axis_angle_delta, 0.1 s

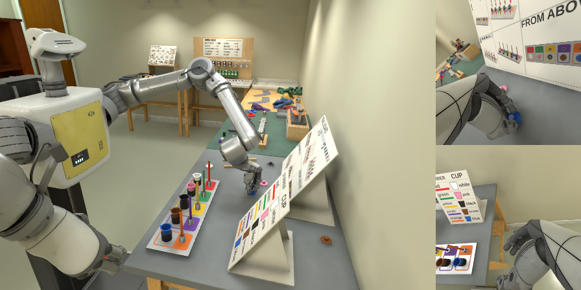R 460 -367 221, -26 65 -72, 84 -21 -50, 47, tips 13 19 135, 26 83 135, 7 83 136, -11 44 71. L 688 182 23, 0 0 -100, -49 -87 -1, 10, tips 16 -37 135, 26 -65 136, 7 -62 135, -11 -44 71. Base. Camera 748 -661 579, -21 89 -40, 97 24 1

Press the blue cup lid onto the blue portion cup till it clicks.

right position: 0.0 0.0 0.0; gripper: 4.8; thumb: 0.0 0.0 0.0; index: 0.0 0.0 0.0; middle: 0.0 0.0 0.0; ring: 0.0 0.0 0.0
left position: 0.0 0.0 -0.1; gripper: 1.0; thumb: 0.0 0.1 0.0; index: 0.0 -0.1 -0.1; middle: 0.0 0.5 0.0; ring: 0.0 0.0 0.0
base: 0.0 0.0 0.0
